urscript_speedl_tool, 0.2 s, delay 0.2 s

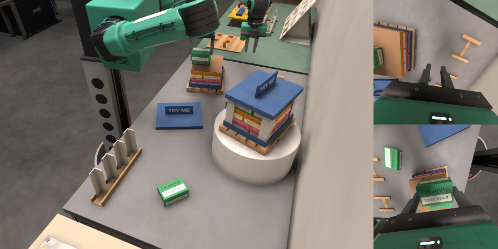R 66 574 1163, 0 100 0, -99 0 17, 84. L 300 589 1210, -1 100 1, 99 1 -15, 26. Base. Camera 778, 0 66 75, 100 0 0

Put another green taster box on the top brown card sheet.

speedl(in_tool([0.000, 0.003, 0.085, -0.05, -0.04, 0.00]), a=5) # right
rq_move(80) # right
speedl(in_tool([0.000, 0.000, 0.000, 0.00, 0.00, 0.00]), a=5) # left
rq_move(195) # left
set_base([0.000, 0.000, 0.00])
